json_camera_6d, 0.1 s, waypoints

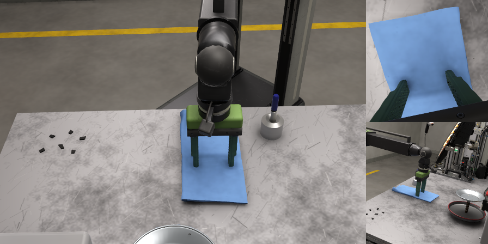R 68 84 991, 4 73 68, -100 2 3, 66. Camera 756, -4 -73 -68
{"arm": {"position": [0.068, 0.084, 0.991], "rotation": [-0.005, 0.684, -0.730, -0.999, 0.022, 0.028], "gripper": 0.066}}

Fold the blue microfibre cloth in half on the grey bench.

{"arm": {"position": [0.068, 0.071, 0.977], "rotation": [-0.005, 0.682, -0.732, -0.999, 0.023, 0.028], "gripper": 0.066}}
